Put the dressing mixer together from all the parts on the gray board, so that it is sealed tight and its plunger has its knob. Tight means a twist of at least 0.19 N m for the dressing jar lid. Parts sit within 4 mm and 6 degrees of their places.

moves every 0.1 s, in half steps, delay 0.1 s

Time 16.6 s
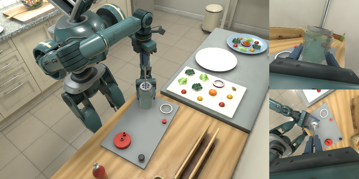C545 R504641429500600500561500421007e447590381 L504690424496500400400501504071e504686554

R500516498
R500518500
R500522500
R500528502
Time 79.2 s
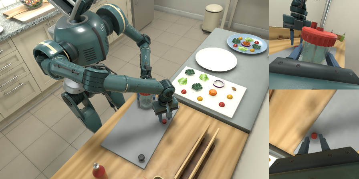C545 R525704399501600500405501470034e460616382 L504690424496500400400501504071e505686553

R500520500
R500518500
R498514500
R498510500
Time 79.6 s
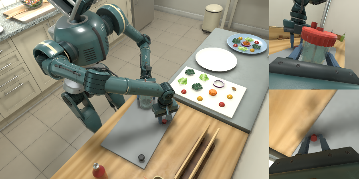C545 R525708399501600500405501470034e460618382 L504690424496500400400501504071e505686553

hold
hold
R500500500500500500466
hold
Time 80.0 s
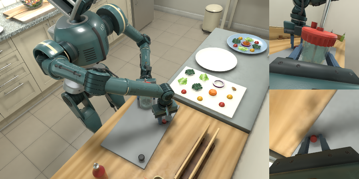C545 R525709399501600500405501470030e460619382 L504690424496500400400501504071e505686553

hold
hold
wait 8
R500496500
R500490500
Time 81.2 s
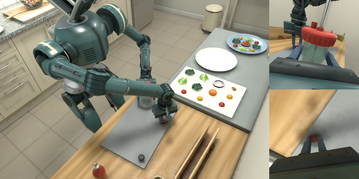C545 R525709399501600500405501470021e460619382 L504690424496500400400501504071e505686553

R500482500
R500474500
R500464500
R500456502
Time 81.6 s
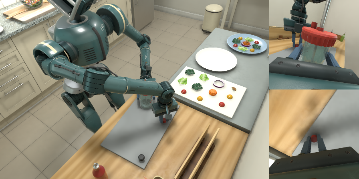C545 R525704399501600500405501470021e459615381 L504690424496500400400501504071e505686553

R498450504
R498444504
R496440504
R493440507
